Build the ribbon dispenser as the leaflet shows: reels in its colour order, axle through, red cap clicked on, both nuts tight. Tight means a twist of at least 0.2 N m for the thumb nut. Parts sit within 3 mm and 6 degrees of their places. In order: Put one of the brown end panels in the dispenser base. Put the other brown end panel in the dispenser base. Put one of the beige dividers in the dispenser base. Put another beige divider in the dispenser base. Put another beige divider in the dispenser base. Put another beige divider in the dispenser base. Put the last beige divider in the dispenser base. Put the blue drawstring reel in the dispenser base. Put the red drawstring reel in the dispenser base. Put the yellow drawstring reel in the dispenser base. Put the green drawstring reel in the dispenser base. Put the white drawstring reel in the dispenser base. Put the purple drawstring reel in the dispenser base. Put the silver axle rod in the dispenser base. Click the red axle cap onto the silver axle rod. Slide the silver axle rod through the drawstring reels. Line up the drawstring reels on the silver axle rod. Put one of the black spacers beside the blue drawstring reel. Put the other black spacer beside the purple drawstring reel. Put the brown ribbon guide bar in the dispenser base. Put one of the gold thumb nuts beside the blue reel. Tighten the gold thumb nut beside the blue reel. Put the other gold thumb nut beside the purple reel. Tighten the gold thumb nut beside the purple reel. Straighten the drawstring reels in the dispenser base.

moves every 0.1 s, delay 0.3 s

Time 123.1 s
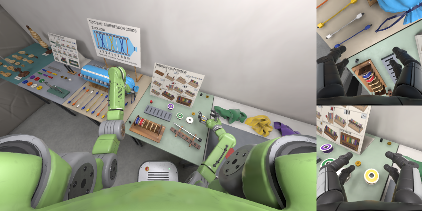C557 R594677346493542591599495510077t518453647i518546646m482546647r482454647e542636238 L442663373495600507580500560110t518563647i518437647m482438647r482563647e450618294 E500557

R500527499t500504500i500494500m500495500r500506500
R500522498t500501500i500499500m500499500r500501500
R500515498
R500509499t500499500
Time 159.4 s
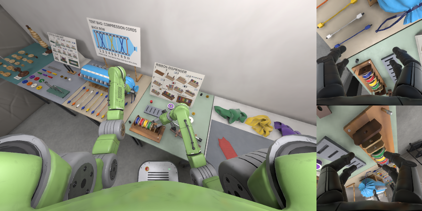C557 R504674331451585517424468443067t518458647i518542647m482542646r482458647e551636246 L442662373495600507580500560110t518563647i518437647m482438647r482563647e450618294 E500557

R514500502493514506500
R514500502493514507500
R514500501493515507500
R513500501492515507500
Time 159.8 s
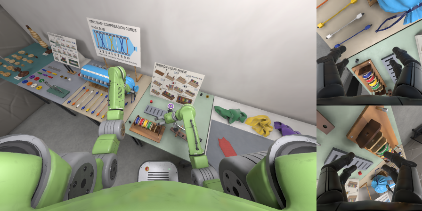C557 R510675332447583519418455465067t518458647i518542647m482542646r482458647e551635244 L442662373495600507580500560110t518563647i518437647m482438647r482563647e450618294 E500557

R513500501492514507500
R514500501493514506500
R514500501493514506500
R513500502493514507500
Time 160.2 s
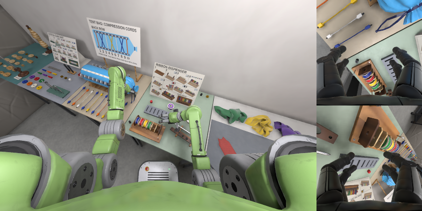C557 R515675333443579521418445486067t518458647i518542647m482542646r482458647e551635243 L442662373495600507580500560110t518563647i518437647m482438647r482563647e450618294 E500557

R512501502492515507500
R512501502492514507500
R513501501493514508500
R513500501493514508500
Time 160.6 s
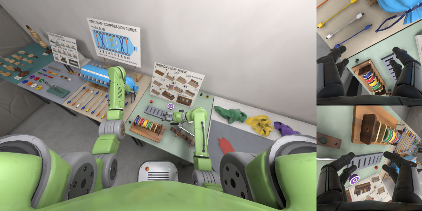C557 R521675334440576526425436513067t518458647i518542647m482542646r482458647e551634242 L442662373495600507580500560110t518563647i518437647m482438647r482563647e450618294 E500557

R513499502493514508500
R513499502493514508500
R513500502493513508500
R513500502493513508500
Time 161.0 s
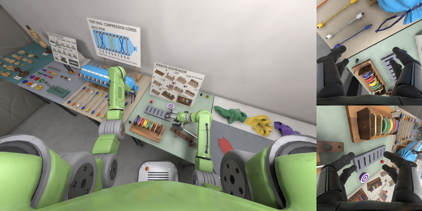C557 R527675335437571530438430535067t518458647i518542647m482542646r482458647e550634241 L442662373495600507580500560110t518563647i518437647m482438647r482563647e450618294 E500557

R513500501493514508500
R513501501493514508500
R512501501493514508500
R512500501493514509500
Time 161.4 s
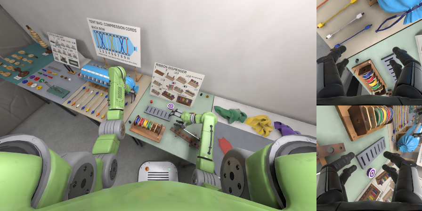C557 R533675337435567536456428554067t518458647i518542647m482542646r482458647e549634240 L442662373495600507580500560110t518563647i518437647m482438647r482563647e450618294 E500557

R513500501493513509500
R514499501493513509500
R514499502494513510500
R513500501494513510500
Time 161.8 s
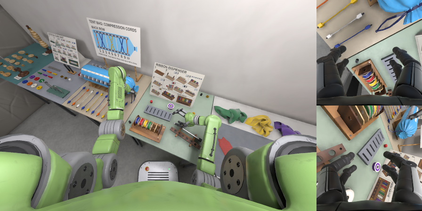C557 R537675338434563542476430567067t518458647i518542647m482542646r482458647e549633240 L442662373495600507580500560110t518563647i518437647m482438647r482563647e450618294 E500557

R513499501494513510500
R513499501494513510500
R513500501493513510500
R513500501493513510500
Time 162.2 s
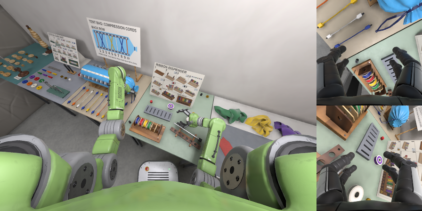C557 R544675339434557550503436577067t518458647i518542647m482542646r482458647e548633240 L442662373495600507580500560110t518563647i518437647m482438647r482563647e450618294 E500557

R513500501494513510500
R513501501494513511500
R513501501494512511500t500499500i500501500m500501500r500499500
R513500501495512511500
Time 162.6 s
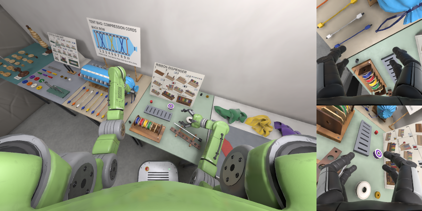C557 R550675340436552557528446580067t518458647i518542647m482542646r482458647e547633240 L442662373495600507580500560110t518563647i518437647m482438647r482563647e450618294 E500557

R513500501495512511500t500498500i500502500m500502500r500498500
R513501501495512512500
R513501501496512512500t500498500i500502500m500502500r500497500
R513500501496512512500i500502500r500498500
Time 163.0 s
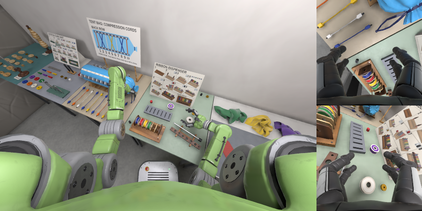C557 R555675341438547563547458577069t518458647i518542647m482542646r482458647e547633241 L442662373495600507580500560110t518563647i518437647m482438647r482563647e450618294 E500557

R513500501495512512500t500498500i500502500m500502500r500498500
R513499501495512512500i500502500
R512500501496512512500t500498500i500502500m500503500r500498500
R512502501496512512500
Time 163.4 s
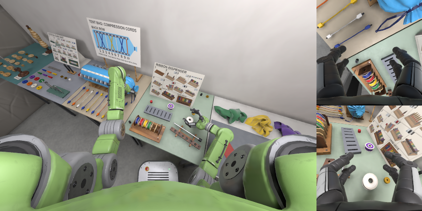C557 R561676342443540572569476568073t518455647i518544647m482544646r482455647e547633241 L442662373495600507580500560110t518563647i518437647m482438647r482563647e450618294 E500557

R511504501496511511500i500502500r500498500
R509512501497509508500t500499500
R506521500498506505500i500501500
R503527499499503503500
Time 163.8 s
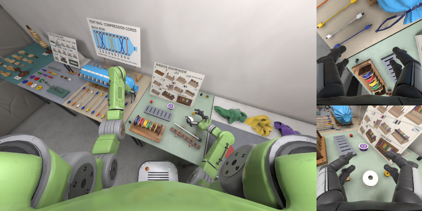C557 R566676343448535578581492558076t518454647i518546647m482546646r482454647e546633241 L442662373495600507580500560110t518563647i518437647m482438647r482563647e450618294 E500557

R501529499t500501500i500498500m500499500r500501500
R500526499t500504500i500495500m500494500r500506500
R500521499t500501500i500499500m500499500r500501500
R500515499
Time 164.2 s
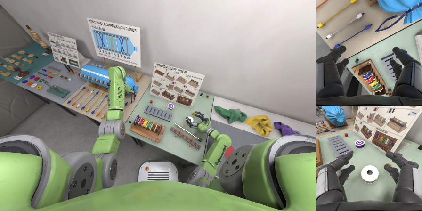C557 R568686343451533581586500552078t518453647i518547647m482547646r482453647e548635242 L442662373495600507580500560110t518563647i518437647m482438647r482563647e450618294 E500557

R499509499t500499500
R499505499r500499500
hold
Re497505497
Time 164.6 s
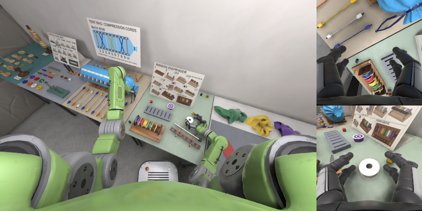C557 R568695343452533581586500551074t518455647i518545647m482545646r482455647e550637245 L442662373495600507580500560110t518563647i518437647m482438647r482563647e450618294 E500557

hold
hold
R499501499t500502500i500498500m500498501r500502500
R499504499t500505500i500493500m500493500r500507500
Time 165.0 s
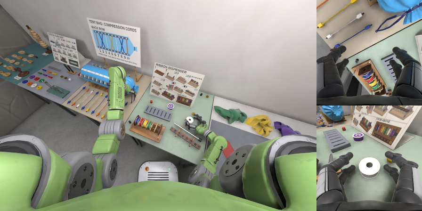C557 R568695343452534581586499551075t518454647i518545647m482545646r482455647e550638245 L442662373495600507580500560110t518563647i518437647m482438647r482563647e450618294 E500557

R500505499t500502500i500498500m500497500r500502500
R500504500t500505500i500493500m500492500r500508500
R500502500t500501500i500501500m500501500r500499500
Rt500500501r500499500
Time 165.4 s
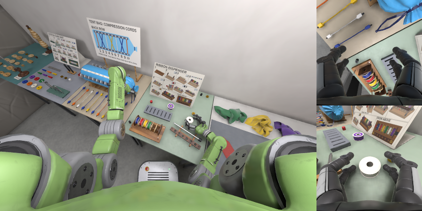C557 R568697343452534581586499551068t518458647i518541647m482541646r482459647e550638245 L442662373495600507580500560110t518563647i518437647m482438647r482563647e450618294 E500557

Rt500498500
Rt500502500i500497500m500497500r500503500
Rt500510498i500486498m500486498r500514498
Rt500504500i500497500m500497500r500503500
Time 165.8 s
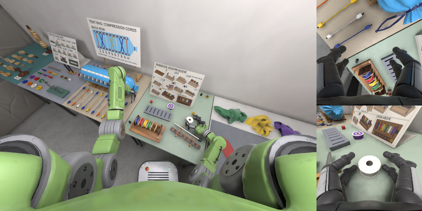C557 R568697344452534581586499551068t518458647i518542647m482541646r482459647e551639245 L442662373495600507580500560110t518563647i518437647m482438647r482563647e450618294 E500557

Rt500510499i500487498m500487498r500513498
Rt500512498i500483496m500482496r500518496
Ri500483496m500482496
Rt500496501i500507502m500500501r500500501
hold
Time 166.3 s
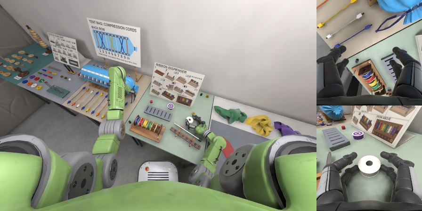C557 R568697344452534581586499551048t518467646i518531646m482534646r482466646e551639245 L442662373495600507580500560110t518563647i518437647m482438647r482563647e450618294 E500557

hold
hold
hold
R500496499
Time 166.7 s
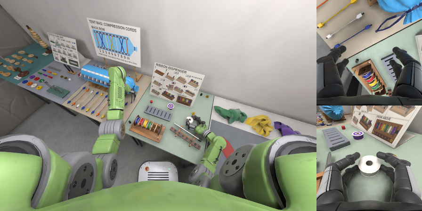C557 R568697344452534581586499551047t518468646i518531647m482535647r482465647e551639245 L442662373495600507580500560110t518563647i518437647m482438647r482563647e450618294 E500557

R500492499m500498500r500502500
R500488499
R500483499500500500500
R500474499
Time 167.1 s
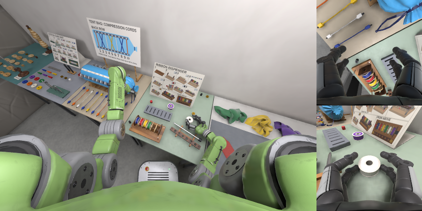C557 R568696343452534581586500551052t518466647i518534647m482535647r482465647e550638245 L442662373495600507580500560110t518563647i518437647m482438647r482563647e450618294 E500557

R499467500m500497500r500503499
R498464500501499499500
R497466498501497498500
R495476497502494495500
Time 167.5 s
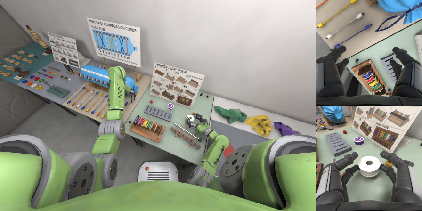C557 R568685344452534581586500551052t518466647i518534647m482535647r482465647e547636242 L442662373495600507580500560110t518563647i518437647m482438647r482563647e450618294 E500557

R492487497504491492500
R490494497505488490500m500496499
R490496497505487489500r500503500
R489498498504487489500
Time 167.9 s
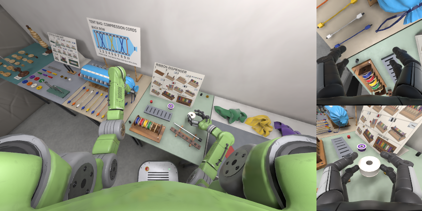C557 R566675343449536578581491558052t518466647i518534647m482535647r482465647e546634240 L442662373495600507580500560110t518563647i518437647m482438647r482563647e450618294 E500557

R488498497504487488500
R489497497505488488500r500504499
R489497496505488488500
R489498496505487489500r500505499
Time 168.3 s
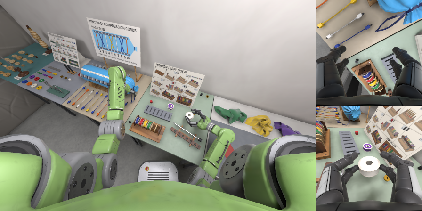C557 R561674342441541570566475571052t518466647i518534647m482534647r482465647e547634241 L442662373495600507580500560110t518563647i518437647m482438647r482563647e450618294 E500557

R489498496504487489500
R489498497505487489500
R489498497505487489500
R490499497505487490500
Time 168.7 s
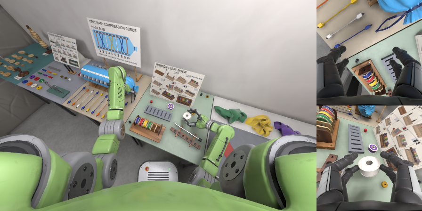C557 R557674341437546562549461578052t518466647i518534647m482534647r482465646e548634242 L442662373495600507580500560110t518563647i518437647m482438647r482563647e450618294 E500557

R490498497506487490500m500496499r500505500
R489498496506487490500
R488499496506486490500
R488499496506486491500
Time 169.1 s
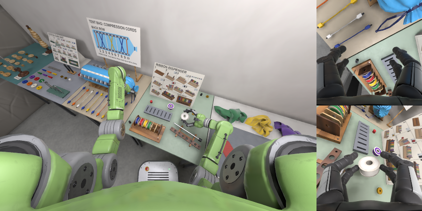C557 R551673339434553553523447582052t518466647i518534647m482534647r482465646e549634243 L442662373495600507580500560110t518563647i518437647m482438647r482563647e450618294 E500557

R488498496506487491500
R488497496506487490500
R488498496506486490500r500505499
R488498496506486491500
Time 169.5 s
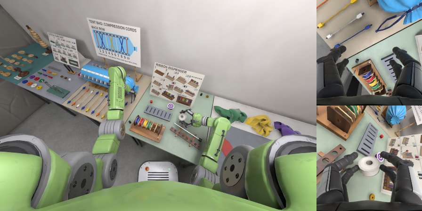C557 R546673338432559544498438579052t518466647i518534647m482534646r482466647e550634243 L442662373495600507580500560110t518563647i518437647m482438647r482563647e450618294 E500557

R489498496506486491500
R489498496507486491500m500495500r500505499
R489498497507486492500
R489498496507486492500
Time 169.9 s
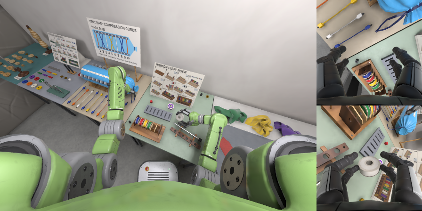C557 R541673336433565536473434570052t518466647i518534647m482535646r482466647e550634244 L442662373495600507580500560110t518563647i518437647m482438647r482563647e450618294 E500557

R488498497507486492500
R488498496507486492500
R488498496506486493500
R488498496506486493500
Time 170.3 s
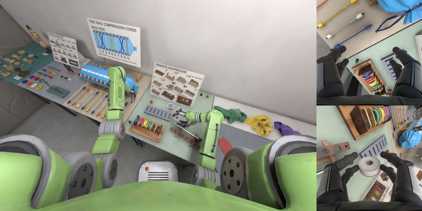C557 R536672335435570529451432555052t518466647i518534647m482535647r482466647e551634244 L442662373495600507580500560110t518563647i518437647m482438647r482563647e450618294 E500557

R488498496507485492500
R488498496507485492500m500494499
R488498496507486493500
R489498496507486493500
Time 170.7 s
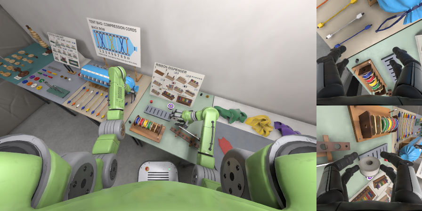C557 R531672333438575522433434535052t518466647i518534647m482535647r482466647e551634245 L442662373495600507580500560110t518563647i518437647m482438647r482563647e450618294 E500557

R489498496507486493500
R489498497507486493500
R488498497507485493500
R488498497507485493500r500506499
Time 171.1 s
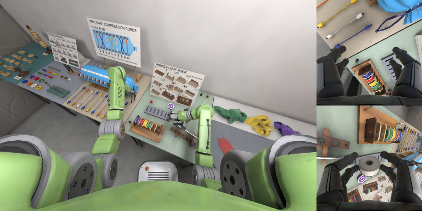C557 R526672332442580517421440513052t518466647i518534647m482534647r482466647e551634246 L442662373495600507580500560110t518563647i518437647m482438647r482563647e450618294 E500557

R488498496506485494500
R488498496506485494500
R488498496507485494500
R488498496507485494500
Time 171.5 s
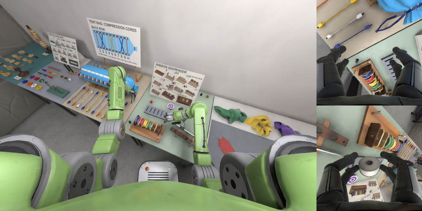C557 R521671331447584513415449489052t518466647i518534647m482534647r482466647e551634247 L442662373495600507580500560110t518563647i518437647m482438647r482563647e450618294 E500557

R488498496507485494500
R488498496507485493500m500494499
R488499495507485494500
R488499496506485494500r500506500
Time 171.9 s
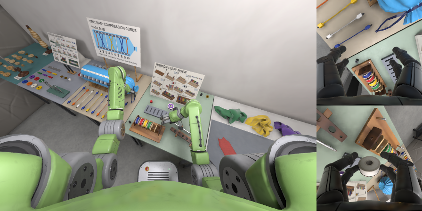C557 R516671330453588511416459465052t518466647i518534647m482534647r482466646e551634248 L442662373495600507580500560110t518563647i518437647m482438647r482563647e450618294 E500557

R487498496506485494500
R487498496507485494500
R488499495507485494500
R488499495506484494500r500506499
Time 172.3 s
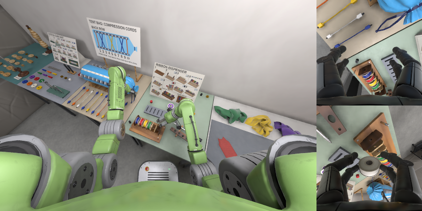C557 R511671328459591509422470446052t518466647i518534647m482534647r482466647e551635249 L442662373495600507580500560110t518563647i518437647m482438647r482563647e450618294 E500557

R488498495506484495500
R488498495506485495500
R488499495506485494500
R488499496506485494500
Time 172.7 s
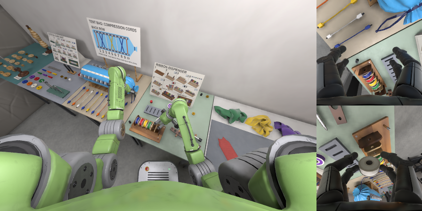C557 R506670327465593509435483426052t518466647i518534647m482534647r482466647e550635250 L442662373495600507580500560110t518563647i518437647m482438647r482563647e450618294 E500557

R488500496506486495500r500506498
R491504496505489496500
R494509496503493498500
R497509498502497499500
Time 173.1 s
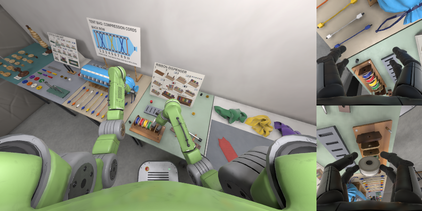C557 R500670325472595511454497411052t518466647i518534647m482534647r482466647e548636252 L442662373495600507580500560110t518563647i518437647m482438647r482563647e450618294 E500557

R500508499
R501504499
hold
hold
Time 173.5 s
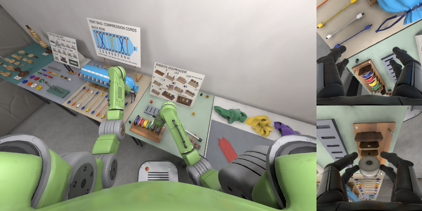C557 R498674325474596512460501408052t518466647i518534647m482534647r482466646e549637251 L442662373495600507580500560110t518563647i518437647m482438647r482563647e450618294 E500557

hold
R500504499498499497500m500493499
R499508500497499494500r500507500
R499512500497499495500
R499514500498499496500
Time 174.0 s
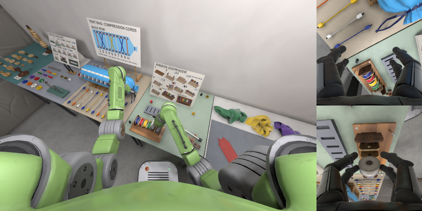C557 R499675325474596512460501408052t518466647i518534647m482534647r482466646e548637252 L442662373495600507580500560110t518563647i518437647m482438647r482563647e450618294 E500557

R501515499
R501514499
R501514498
R501512499
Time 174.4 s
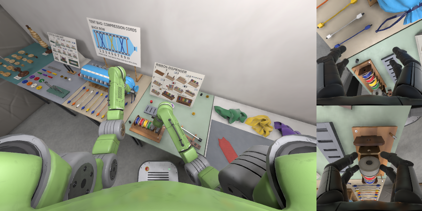C557 R498681325481598507462500408052t518466647i518534647m482534647r482466647e547637254 L442662373495600507580500560110t518563647i518437647m482438647r482563647e450618293 E500557

R501510499r500507499
R500507499
R500505499
R501503499
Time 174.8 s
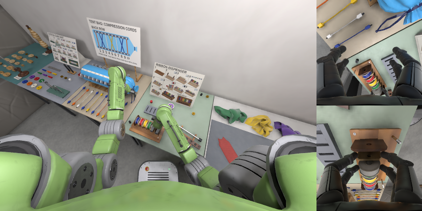C557 R498686325481598507462500408052t518466647i518534647m482534647r482466647e547638253 L442662373495600507580500560110t518563647i518437647m482438647r482563647e450618294 E500557

R501501499r500507498
hold
hold
R500500499
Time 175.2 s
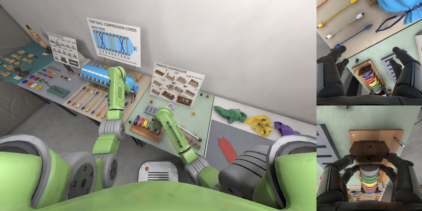C557 R499689325481598508462500408052t518466647i518534647m482534647r482466647e547639253 L442662373495600507580500560110t518563647i518437647m482438647r482563647e450618293 E500557

R500501499
R500501499
R500501499
hold
